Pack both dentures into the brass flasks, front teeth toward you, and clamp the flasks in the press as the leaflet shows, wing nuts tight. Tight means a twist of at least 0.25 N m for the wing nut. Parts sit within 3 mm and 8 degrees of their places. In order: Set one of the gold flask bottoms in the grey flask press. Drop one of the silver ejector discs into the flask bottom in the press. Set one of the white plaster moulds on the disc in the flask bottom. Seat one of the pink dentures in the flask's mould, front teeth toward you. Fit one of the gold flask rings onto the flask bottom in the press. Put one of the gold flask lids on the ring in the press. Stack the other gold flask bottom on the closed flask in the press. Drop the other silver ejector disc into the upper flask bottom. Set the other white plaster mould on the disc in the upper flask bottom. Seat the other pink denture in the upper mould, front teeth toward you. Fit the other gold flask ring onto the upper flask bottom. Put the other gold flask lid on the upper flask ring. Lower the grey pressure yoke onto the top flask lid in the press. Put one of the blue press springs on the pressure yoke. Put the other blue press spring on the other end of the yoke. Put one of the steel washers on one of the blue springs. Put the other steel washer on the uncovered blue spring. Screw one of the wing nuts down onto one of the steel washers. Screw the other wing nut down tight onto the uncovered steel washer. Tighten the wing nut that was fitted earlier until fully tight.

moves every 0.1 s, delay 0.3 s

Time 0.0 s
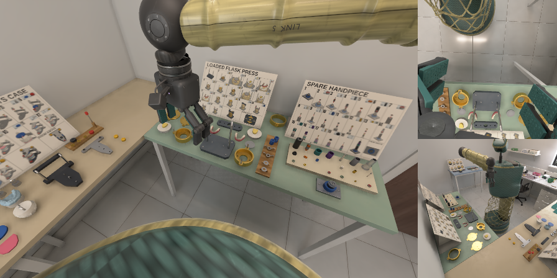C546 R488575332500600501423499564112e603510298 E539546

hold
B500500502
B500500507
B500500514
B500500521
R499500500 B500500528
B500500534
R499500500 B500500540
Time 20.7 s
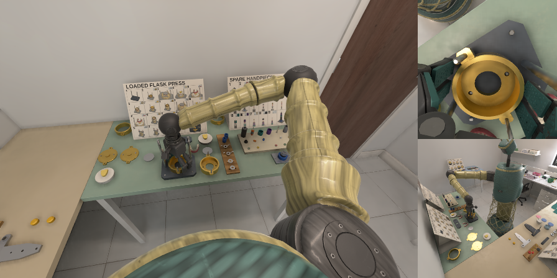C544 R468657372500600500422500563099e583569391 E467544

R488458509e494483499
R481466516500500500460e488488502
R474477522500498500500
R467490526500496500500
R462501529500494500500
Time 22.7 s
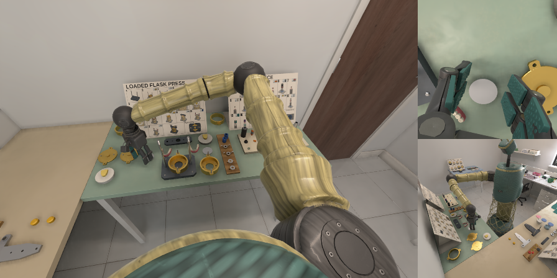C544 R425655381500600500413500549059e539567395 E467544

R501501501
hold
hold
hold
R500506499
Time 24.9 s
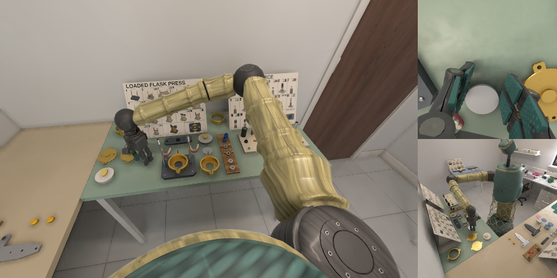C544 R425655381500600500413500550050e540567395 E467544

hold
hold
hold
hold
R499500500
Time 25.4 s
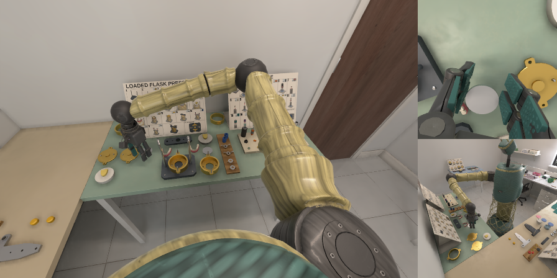C544 R425650381500600500413500550050e540565395 E467544

R498500500
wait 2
R500499499
hold
R503496501
R510489504
R518480507499499500500
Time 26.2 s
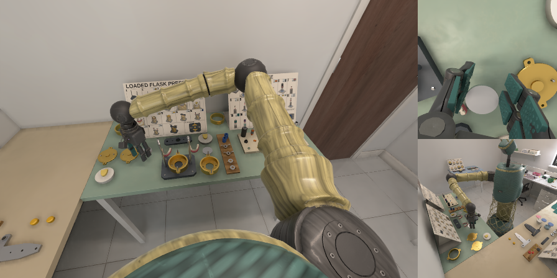C544 R424650381500600500413500549050e540565395 E467544

R527471509497498501500
R532465511494494503500
R535464511489488505500e551501497
R537465509485484505500e550508496
R540466507483483505500
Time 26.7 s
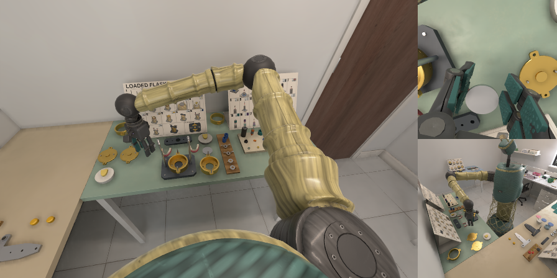C544 R432642384499600498412500548050e549561395 E467544

R541469502482483505500
R541475497483483504500
R537486490484484502500
R530498483485486500500
R522511475486487500500
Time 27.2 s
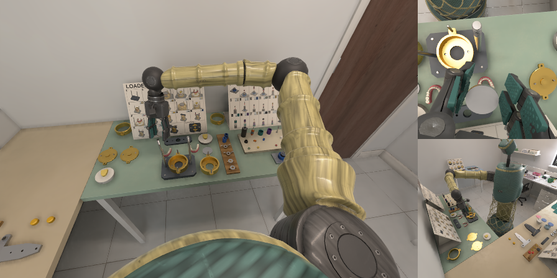C544 R454622387493595469402499520050e579564391 E467544

R515524468485485499500
R510535467486486499500
R504541474489490499500e490527504
R502538483493494499500
R501529492
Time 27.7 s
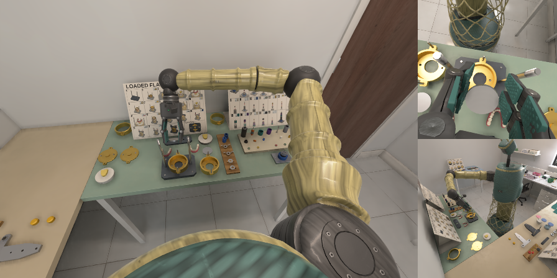C544 R467625377501585447400499496050e584570390 E467544

R500517498
R499507499
R499501499
hold
hold
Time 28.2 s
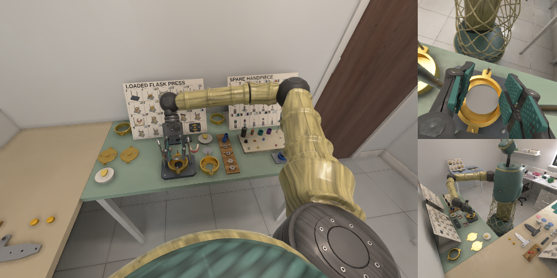C544 R468642369509578438401500486050e581580392 E467544

R500508500
R500516500
R500517499
R500511499
R500505500
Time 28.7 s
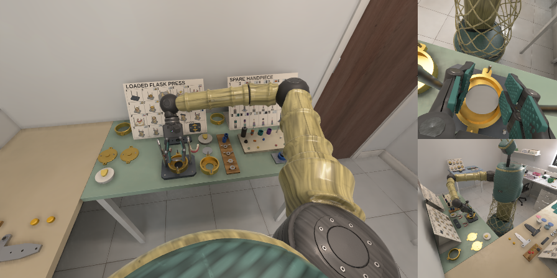C544 R468645369509578439401500486050e581580392 E467544

R500501500
hold
hold
R500500499500500500514
R500500499500500500504
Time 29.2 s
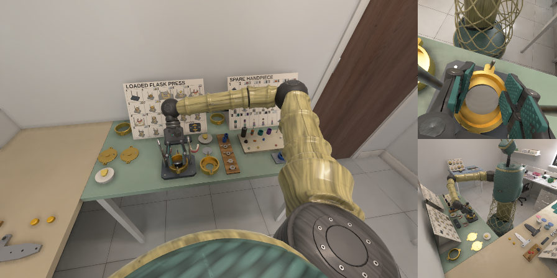C544 R469649369508579439401500486050e581582392 E467544

hold
hold
hold
hold
R499490500
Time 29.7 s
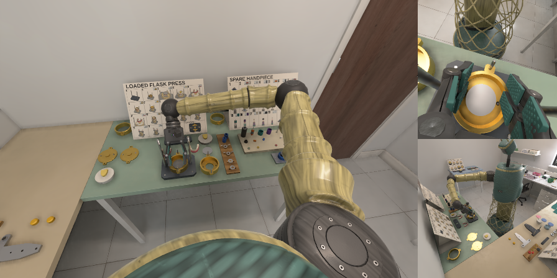C544 R469649369508579439401500486054e581582392 E467544

R499479501501500500485
R499469506504500501500
R498465512507500501500
R497468526510500501500
R497476538512500501500
R504485546514500502500
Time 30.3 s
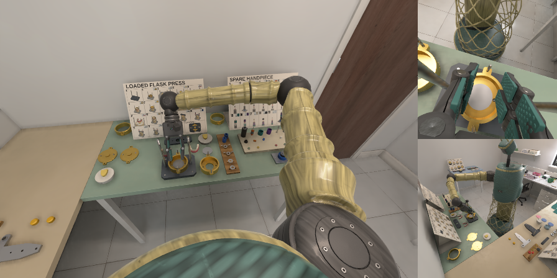C544 R468639371507581442401499486039e582578391 E467544

R512492548515499502500e512493496
R521500547515499502500
R526506544515500502500
R531511540516500502500
R534514537516499502500
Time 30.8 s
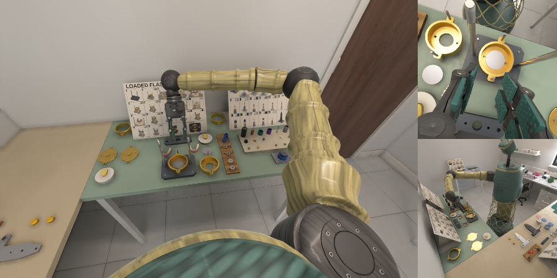C544 R471629393505593462401499486039e584570390 E467544

R536517534515499502500
R536520532514500502500e535509485
R534525528512500502500e531513486
R528529522510500501500
R517527513
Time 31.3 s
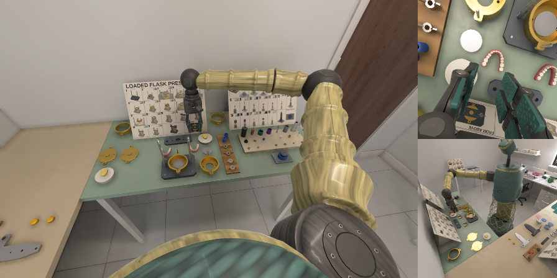C544 R491637415501600491401499485039e603571383 E467544

R508521505
R503512501501500500500
R501504500
hold
hold
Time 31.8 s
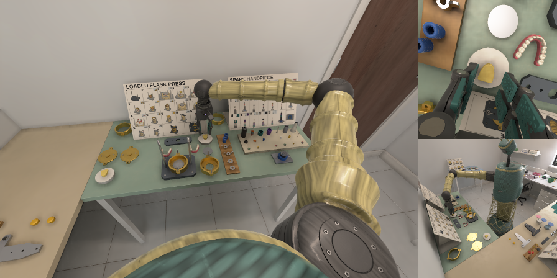C544 R499649422500600499401500485039e610575380 E467544

R499500499
R498500499
R499504499
R499512500500501500500
R500517500500502500500
R500517500
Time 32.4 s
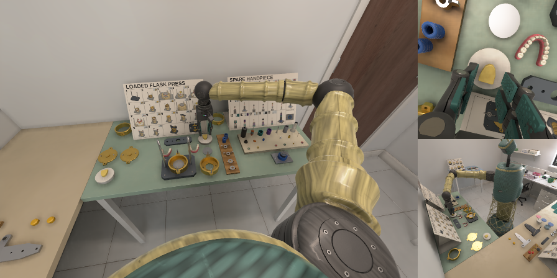C544 R499650422500600500401500485039e610576380 E467544

R500511500
R500505500
hold
hold
R500499499500500500461
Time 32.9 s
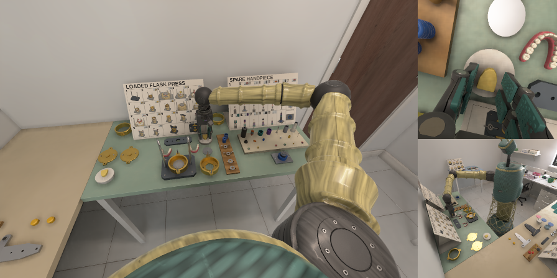C544 R499657422500600500401500487039e609578380 E467544

hold
hold
hold
R500498500
R500490500
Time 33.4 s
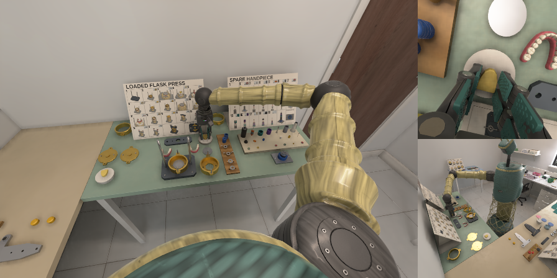C544 R499657422500600500401500487028e609578380 E467544

R500480499
R499473499
R499472500
R499482500
hold
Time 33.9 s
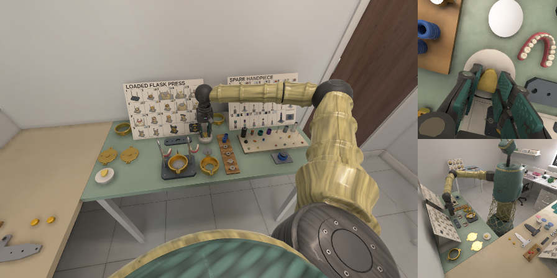C544 R499650422500600500401500487028e610575380 E467544

hold
hold
R494491494e498500501
R486482488e494497503
R478472481e488494506
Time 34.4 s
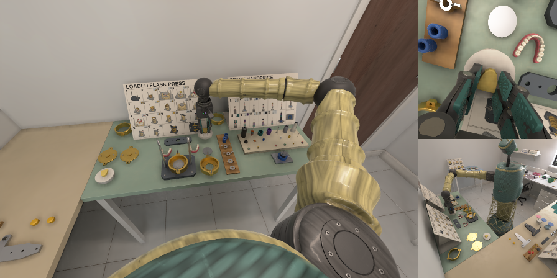C544 R499646422500600500401500487028e610574380 E467544

R472466475
R469465470
R468467467
R468472462
R469479457
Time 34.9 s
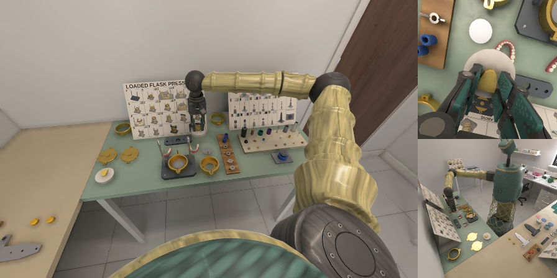C544 R487632411500600500401500487028e603569383 E467544

R472490453e479493508
R476501450e478500508
R481515451499499500500
R485525456
R491535471
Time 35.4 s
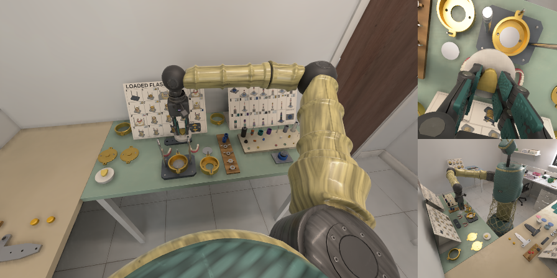C544 R473623391500600500401500487028e594564387 E467544

R496541484
R500536494
R500526499
R500513500
hold
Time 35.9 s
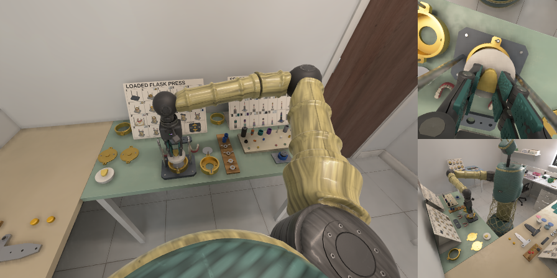C544 R467639375500600500401500486028e585568390 E467544

hold
hold
hold
R500502500e499504500
R500505500e498506500
R500508500
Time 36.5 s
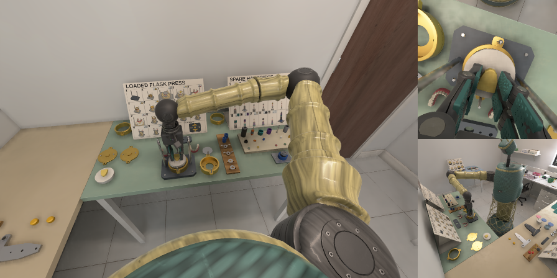C544 R468644375500600500401500486028e585571390 E467544

R499508500
R499509500
R500508499
R500505499
hold
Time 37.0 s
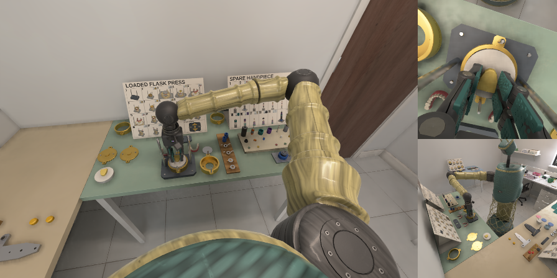C544 R467647375500600499401500486028e585572390 E467544

hold
R500501500500500499515
R500501500500500500508
hold
hold
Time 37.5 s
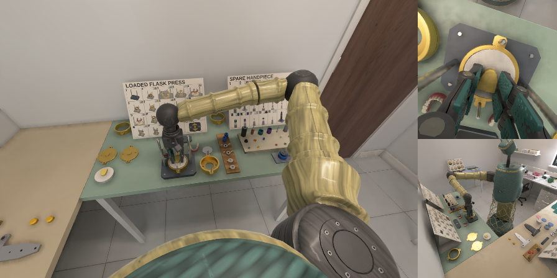C544 R468649375500600500401500486028e585573390 E467544

hold
hold
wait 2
R499490500
R499479502
R497471511
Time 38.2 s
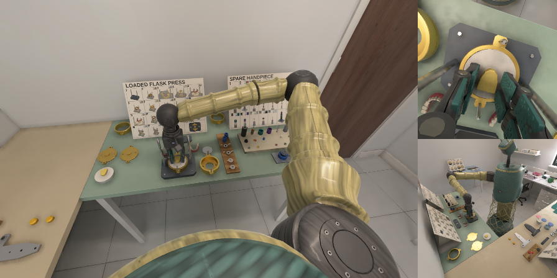C544 R468649375500600500401500486036e585573390 E467544

R494471521e498491500
R487478531e491493502
R480490536e481497505
R472504534e472501507
R466516528e464507509
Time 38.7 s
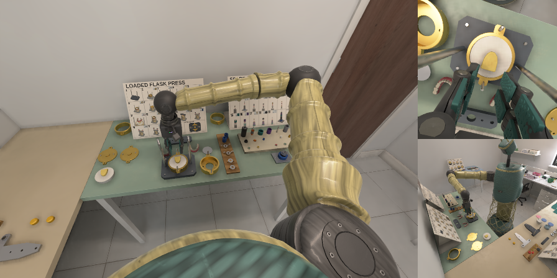C544 R466638382500600499401500486036e585569390 E467544

R467528520
R473532514
R484530507
R493522503
R497512500
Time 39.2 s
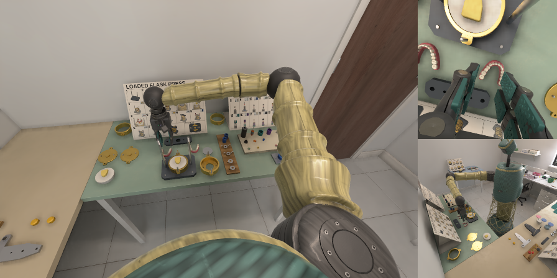C544 R451646397501600499401500486036e571571394 E467544

R499504499
hold
hold
hold
hold
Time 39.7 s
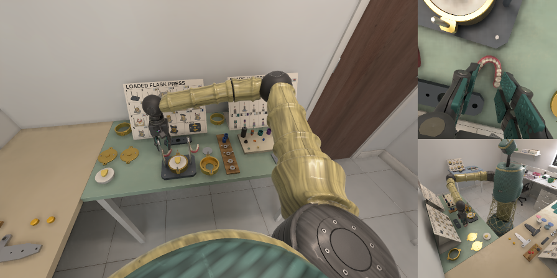C544 R448653398500600499401500486036e565575395 E467544

R501500500
hold
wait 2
R501509500500503500530
R502517500500505500500
R501519500500504500500
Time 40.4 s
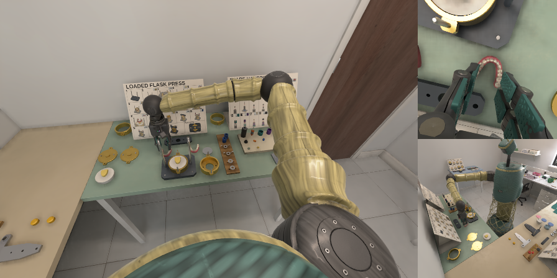C544 R448653398500600500401500486036e566575395 E467544

R500514500501502500500
R500508499
R500503499
hold
R500500499500500500460
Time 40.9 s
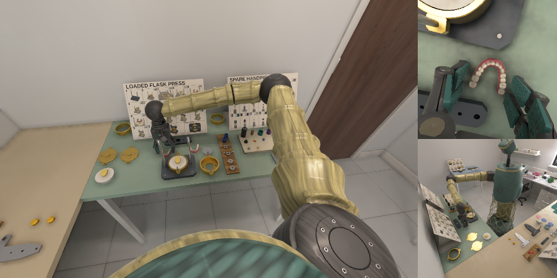C544 R448660398500600500400500491066e565578395 E467544

R499500499500500500460
R499499499500500500460
R500500500500500500490
R500498500500500500490
R500490500500500500490e502500500
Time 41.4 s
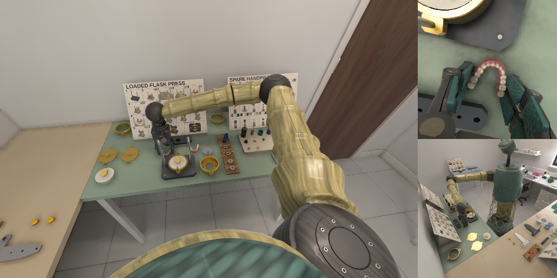C544 R448661398500600500400500492054e565578395 E467544

R500480499
R500475499
R500474500
R499483500
R500493500
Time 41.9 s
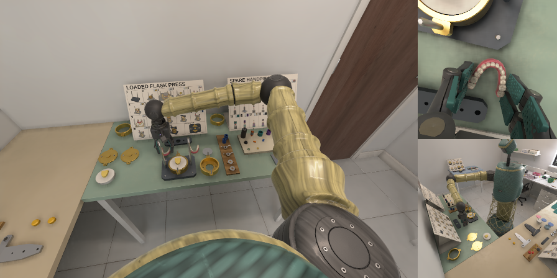C544 R448656398500600500400500492054e566577395 E467544

hold
R500500500
hold
hold
R499500499
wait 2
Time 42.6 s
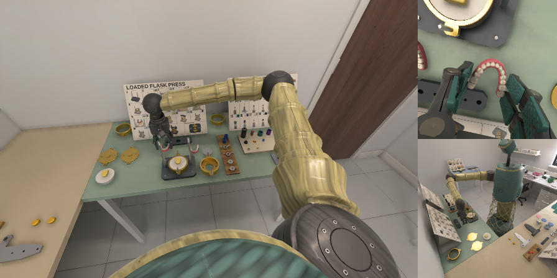C544 R448651398500600500400500492054e566575395 E467544

hold
R505493498
R512486497
R520477493500499500500
R526471488499497500500
R528472481499496500500
R528478474500496499500e527494493
